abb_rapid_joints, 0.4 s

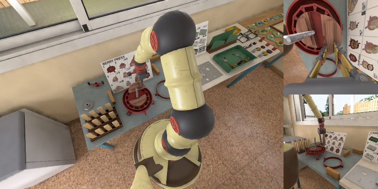R joints 2 9 35 102 -1 33 89, 518 -21 918, 0 -1 -100, 100 -1 0, 25. Torso joints 234. Base. Camera 37 167 1706, 44 -18 -88, -38 -93 0
MoveAbsJ [2.3,9.0,34.7,102.5,-0.8,33.4,89.1], vmax, fine, tool0;
g_MoveTo 25.3;
Set_torso [233.8];
Set_base [0.0,0.0,0.0];

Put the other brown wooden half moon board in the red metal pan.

MoveAbsJ [-0.5,7.5,37.1,106.0,0.0,29.0,85.6], vmax, fine, tool0;
g_MoveTo 0.4;
